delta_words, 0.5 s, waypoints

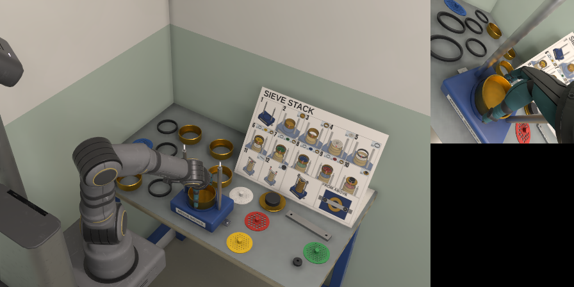R -28 1134 1083, 0 100 0, 34 0 94, 80, tips 12 -8 104, 18 84 105, 3 84 105. Base. Camera 1207, 1 65 76, 100 -1 0

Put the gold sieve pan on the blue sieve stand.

R down 4 cw 1 close 14t500510502i500494501m501496500 B500500500
